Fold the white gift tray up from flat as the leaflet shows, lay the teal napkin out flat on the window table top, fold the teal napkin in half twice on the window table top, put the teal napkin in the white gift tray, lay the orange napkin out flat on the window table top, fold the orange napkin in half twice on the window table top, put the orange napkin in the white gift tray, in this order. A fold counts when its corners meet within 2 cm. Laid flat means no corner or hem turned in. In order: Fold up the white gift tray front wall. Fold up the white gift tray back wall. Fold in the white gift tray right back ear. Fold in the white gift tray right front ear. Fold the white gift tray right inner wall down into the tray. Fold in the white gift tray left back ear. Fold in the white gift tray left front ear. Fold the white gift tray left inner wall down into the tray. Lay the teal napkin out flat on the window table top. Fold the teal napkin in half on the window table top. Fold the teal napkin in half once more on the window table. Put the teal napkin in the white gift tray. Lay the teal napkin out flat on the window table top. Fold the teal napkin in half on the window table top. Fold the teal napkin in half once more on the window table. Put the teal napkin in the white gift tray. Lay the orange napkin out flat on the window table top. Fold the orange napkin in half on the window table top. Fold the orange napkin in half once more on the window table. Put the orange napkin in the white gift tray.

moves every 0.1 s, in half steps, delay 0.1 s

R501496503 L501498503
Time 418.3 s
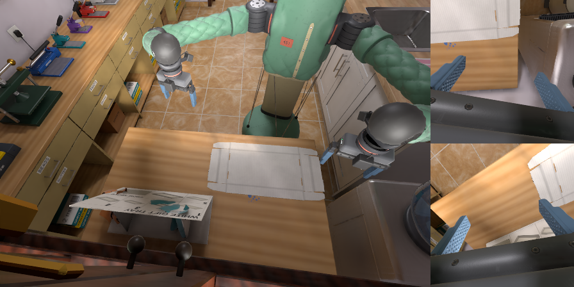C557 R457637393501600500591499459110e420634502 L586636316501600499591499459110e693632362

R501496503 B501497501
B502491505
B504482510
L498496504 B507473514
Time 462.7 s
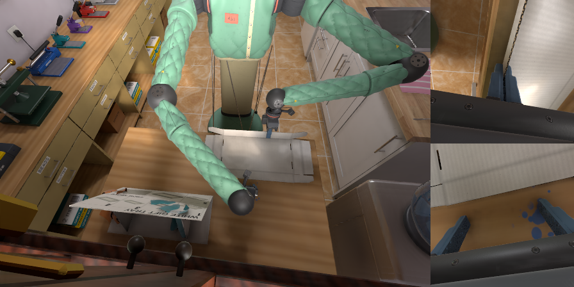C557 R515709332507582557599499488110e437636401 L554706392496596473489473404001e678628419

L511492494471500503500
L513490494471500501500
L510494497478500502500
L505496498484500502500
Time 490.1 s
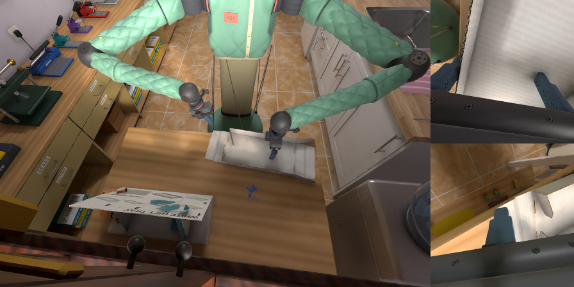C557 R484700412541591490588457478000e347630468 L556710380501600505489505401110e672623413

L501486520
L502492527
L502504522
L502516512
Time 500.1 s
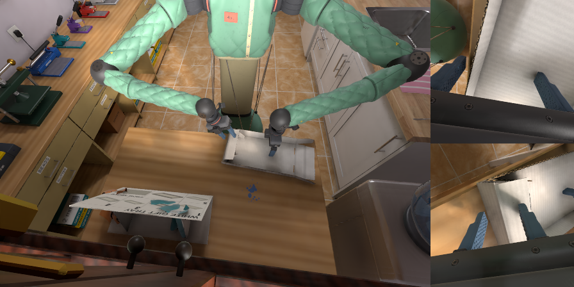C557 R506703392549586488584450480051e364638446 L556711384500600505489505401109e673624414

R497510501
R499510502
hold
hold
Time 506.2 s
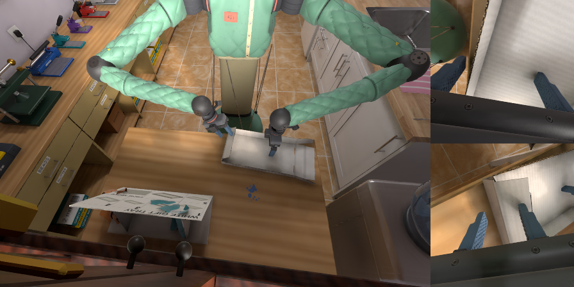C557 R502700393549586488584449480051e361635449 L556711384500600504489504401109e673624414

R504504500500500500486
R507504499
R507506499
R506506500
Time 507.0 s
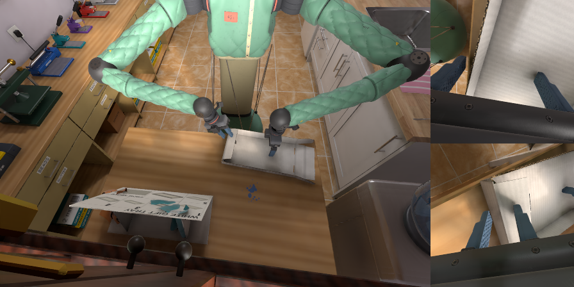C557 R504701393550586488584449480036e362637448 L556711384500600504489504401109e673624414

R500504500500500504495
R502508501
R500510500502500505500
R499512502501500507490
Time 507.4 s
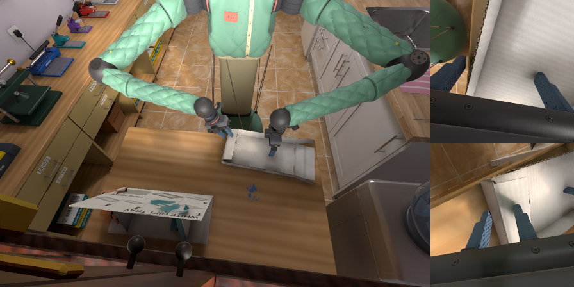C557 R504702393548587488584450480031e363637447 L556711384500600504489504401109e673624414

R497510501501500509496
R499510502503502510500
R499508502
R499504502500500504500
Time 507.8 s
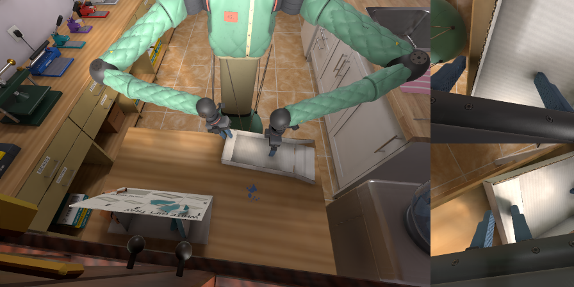C557 R504703393544589489587455479028e365637445 L556711383500600504489504401109e673624414

hold
R499504502
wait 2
R500506500501500507495
R503508499504500512491
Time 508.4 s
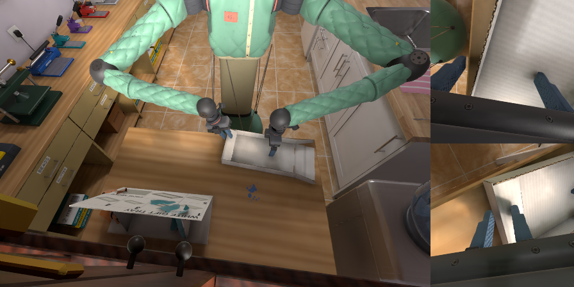C557 R504703393543589489587455479028e365636445 L556711383500600504489504401109e673624414

R503512499504500517500
R500518500504500521500
R497522501506500522500
R496526500506500522494
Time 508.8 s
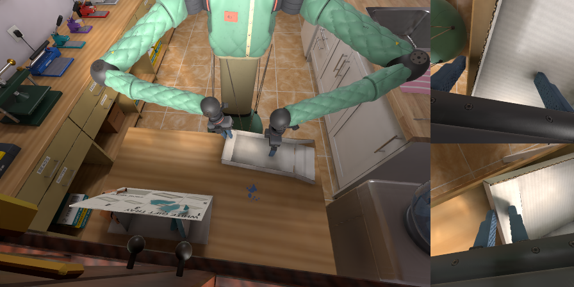C557 R505703392535593491591464478021e369635440 L556711384500600504489504401109e673624414

R496530500506500522500
R496532500506500522500
R496534500504500517505
hold
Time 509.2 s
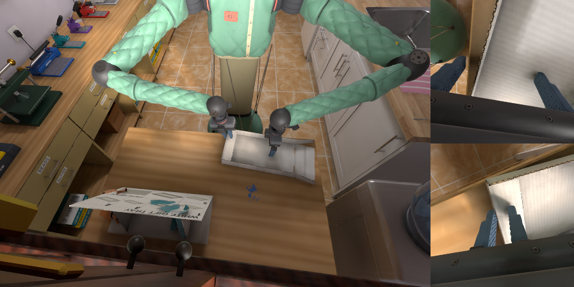C557 R505703392524597494594476477020e374632434 L556711384500600504489504401110e673624414

hold
R493534501
hold
hold
R493524501500500496514
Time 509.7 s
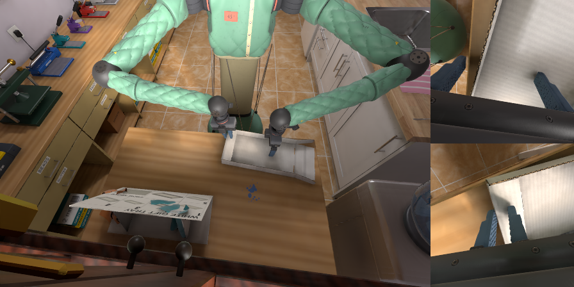C557 R505703392522597495595477477020e374632433 L556711384500600504489504401109e673624414

R493516501495500485508
R497502501494500478500
R497494501494502478497e468510537
R493492501494502478500
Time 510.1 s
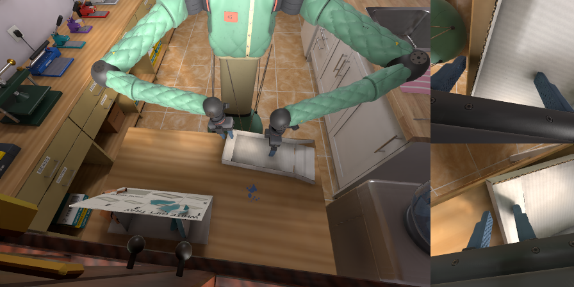C557 R504703392533594492591466478028e369635439 L556711383500600504489504401109e673624414

R492488503493500480500
R491486505494500483500
R494486504497500490500
R494490504500500496500
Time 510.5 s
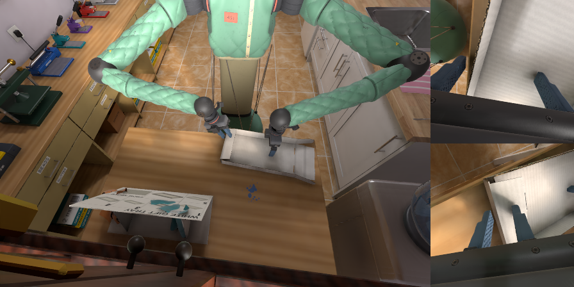C557 R503701393547587488585452479031e362636447 L556711383500600505489505401109e673624414

R497490503
R497494501
hold
hold
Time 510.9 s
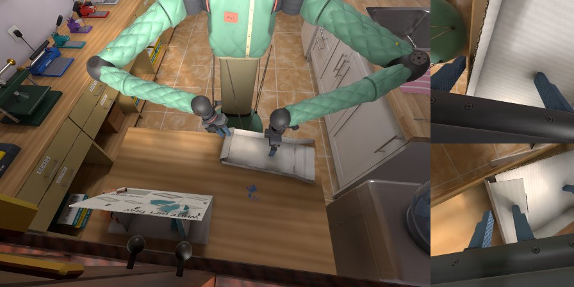C557 R502699393549586488584450479031e361635449 L556711383500600505489505401109e673624414

R504500500
R509502499
R509506499
R509508499
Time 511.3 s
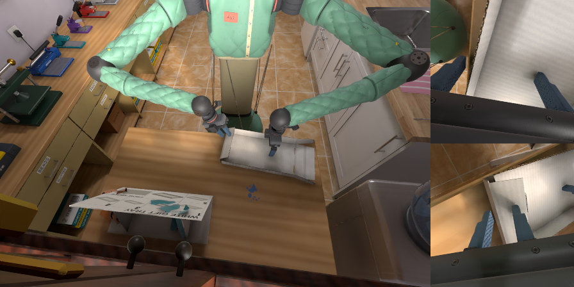C557 R502700393549586488584450479031e361636449 L556711383500600505489505401109e673624414

R506508500
R504510502501500503500
R504512502500500504500
R506510502500500504500
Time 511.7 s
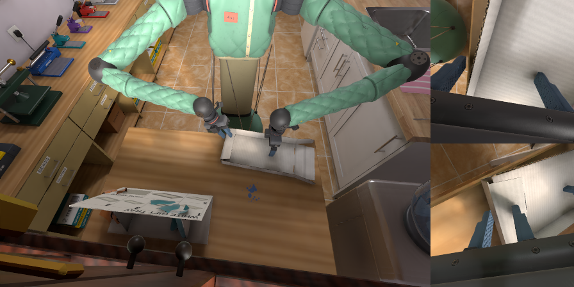C557 R503701392548587488584450479031e363637448 L556711383500600505489505401109e673624414

R503506503500500504500
hold
hold
R502504501503500508496
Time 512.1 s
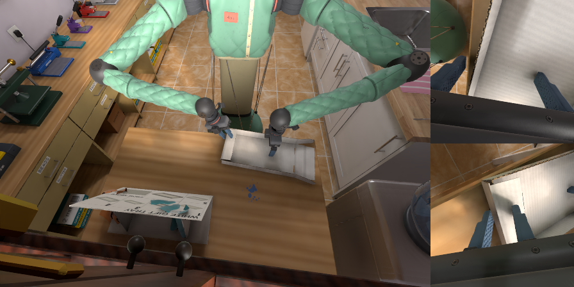C557 R504703392546588488585452479031e364637446 L556711383500600505489504401109e673624414

R504506502505500515492
R504508500504498521500
R502510501505498524489
R499512502507500526500e538484453
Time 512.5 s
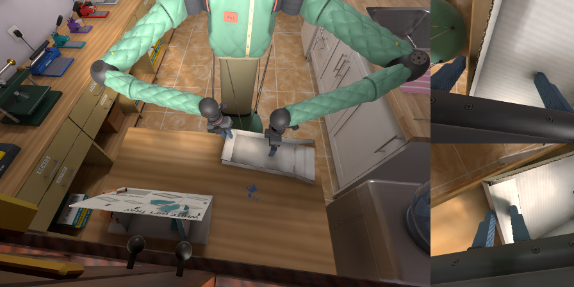C557 R505704392538592490589461479024e368636442 L556711383500600505489504401109e673624414

R497512503507500526500
R497508501504500517500
hold
hold
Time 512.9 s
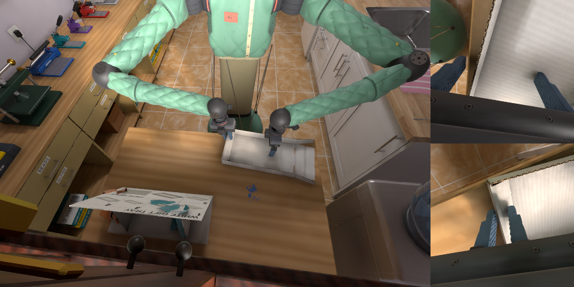C557 R505705392523597494594476477020e374633434 L556711383500600504489504401109e673624414

hold
R497506503502500512495
R497510503505500519491
R497512503505500524500
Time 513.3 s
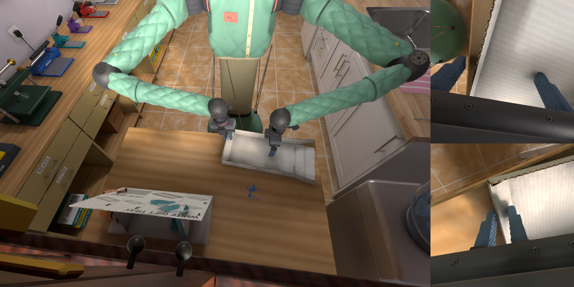C557 R504706392520598495595479477020e375632432 L556711383500600504489504401109e673624414

R495512502505500524494
R495514502506500522500
R492516503504500517494
R492516503503500510500
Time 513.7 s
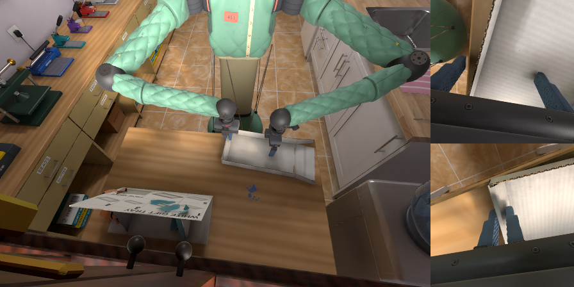C557 R504706392505600499597495477013e382630426 L556711383500600504489504401109e673624414

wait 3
R492518503
R492522503
hold
hold
R494516504
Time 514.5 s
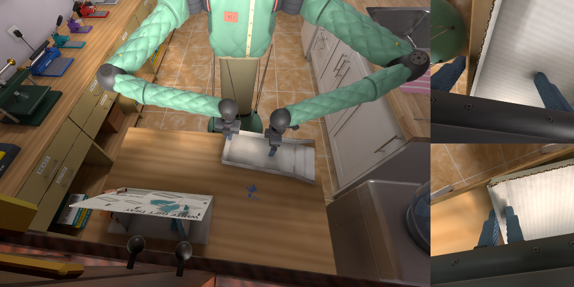C557 R504706392503600499597497476013e383629425 L556711383500600504488504401109e673624414

R495510502
R494504504
R494500504
R494496504
R494494504
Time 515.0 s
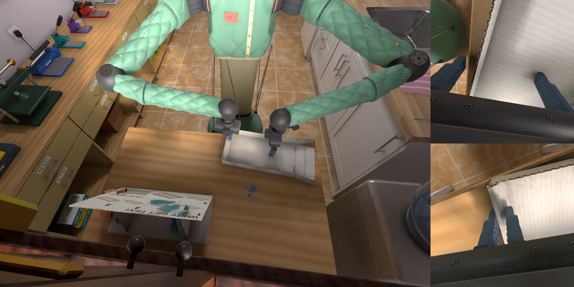C557 R504706392502600499597498476013e383629425 L556711383500600504488504401109e673624414

hold
hold
hold
hold
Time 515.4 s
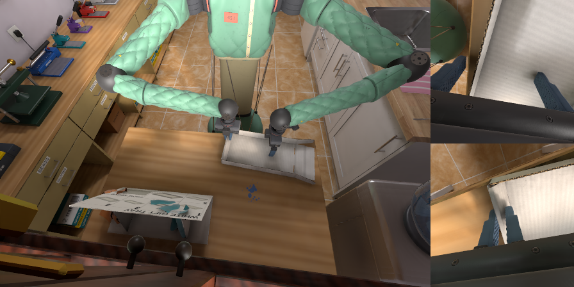C557 R504706392502600499597498476012e383629425 L556711383500600505488504401109e673624414

hold
R498496504500500504515
R501496503500500504511
R506498500
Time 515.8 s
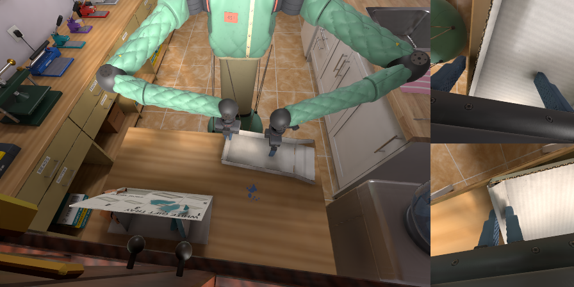C557 R504706393502600499597498476018e383629425 L556711383500600505488505401109e673624414

R507500499501500503500
R505506498502500501503
R503510499
R500512500
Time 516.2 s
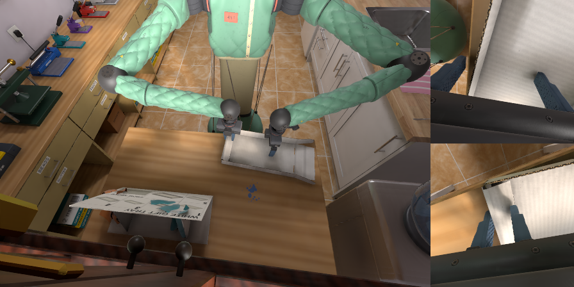C557 R506707392501600500597499476027e385629423 L556711383500600504488504401109e673624414

R499510502
R499506502
hold
hold
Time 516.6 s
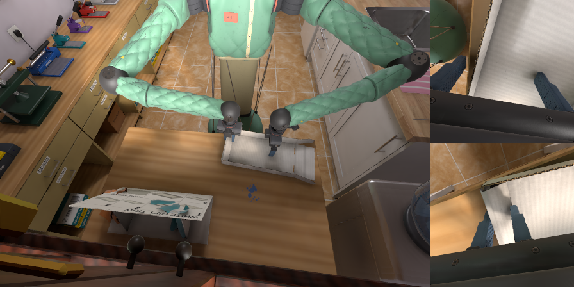C557 R506709392501600500597499476027e386631423 L556711383500600504488504401109e673624414

R497500501500500500495
R495500502500500500490
hold
R497498503498500499492
R495498502
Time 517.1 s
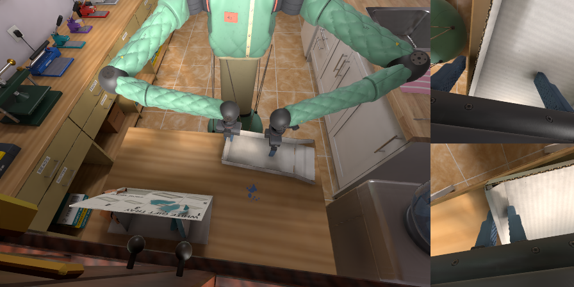C557 R505709392501600500597499476018e385630424 L556711383500600504488504401109e673624414

R494498504499500502492
R492498503
R492498503501500503493
R495498502501500503494
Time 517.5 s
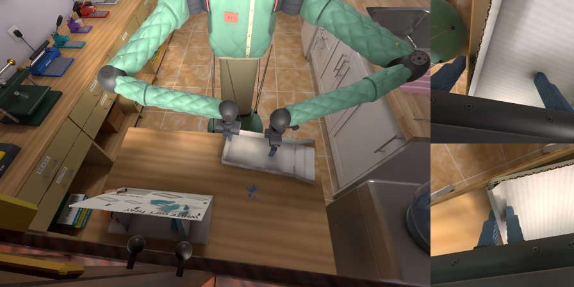C557 R504708392502600499597498476012e384630425 L556711383500600504488504401109e673624414

hold
hold
hold
hold
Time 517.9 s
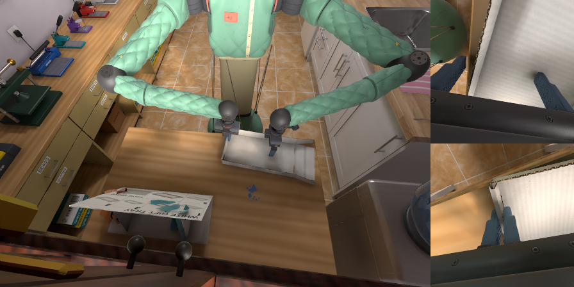C557 R503708393501600500597499476006e384630424 L556711383500600504488504401109e673624414

R499502502
R499504502
R499506502
R499510502
R499512502
R500514500
R499514502
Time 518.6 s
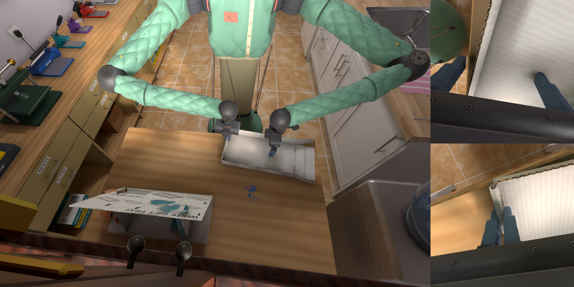C557 R503708393501600500597499476007e384630425 L556711383500600504488504401109e673624414

hold
hold
R499510502500500500514
R499506502
R500502500
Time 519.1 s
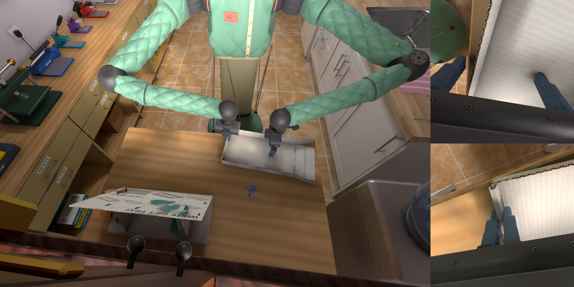C557 R503709393500600500597500476015e384630424 L556711383500600504488504401109e673624414

hold
hold
hold
hold
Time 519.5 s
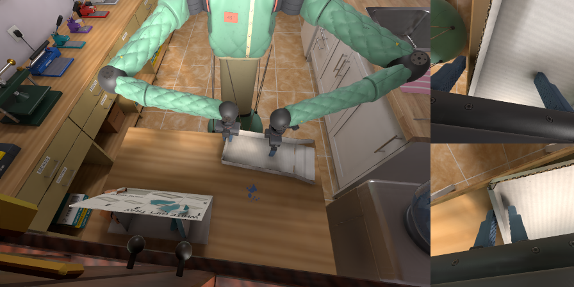C557 R503709392500600500597500476020e384631424 L556711383500600504488504401109e673624414

R497498503500500500490 L501500503507500499500
R496498505500500500480 L501478498500500500500
L501456492498498499500e500478494
Re503496497 L503444493496496498500
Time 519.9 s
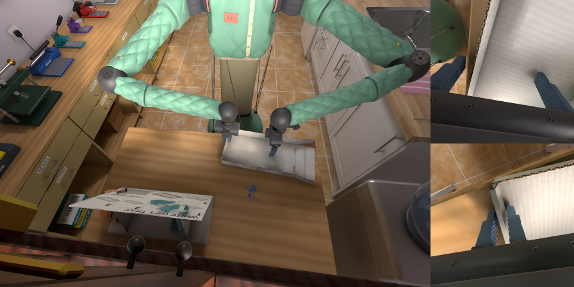C557 R503710392500600500597500476007e383631425 L556708382500600503489503401110e674623415

L503442493496494500500
R498498504 L505444489494494500494
L510466487496490500500
L516486481500484500484
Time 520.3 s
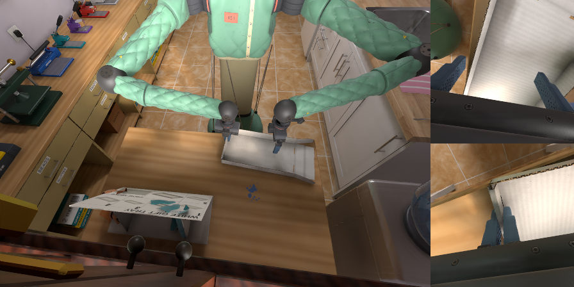C557 R503709393500600500597500476006e383630425 L557697380500600499493499400109e676617415

R503500497500498500500 L526494474500474500500
R507498494 L530494469500468500489
R510498491500496500500 L531492467500466500500
R512498487500494500500 L531492465500464500489
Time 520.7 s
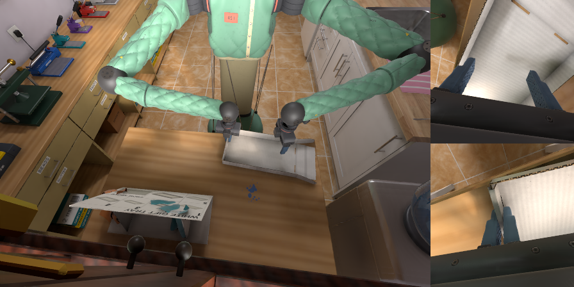C557 R504709392500600500597500477006e384630424 L563696374499600499512499401083e679616418

R513498484500494500500 L534492464500464500500
R513498484500494500500 L535494467500466500489
R513500484498494499500 L532494468498466499500
R515500484498494499500 L532494468498466499491e502498501
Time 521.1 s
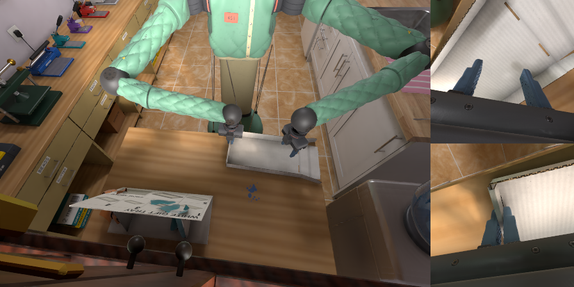C557 R507710388500600500598500482006e388630422 L571695366499600499538500407061e682616421

R515498484500494500500 L532496463500466500500
R513496484500496500500 L532496459500466500491
R512496486500496500500 L530498458500466500500
R512496487500494500500 L531502456500466500492
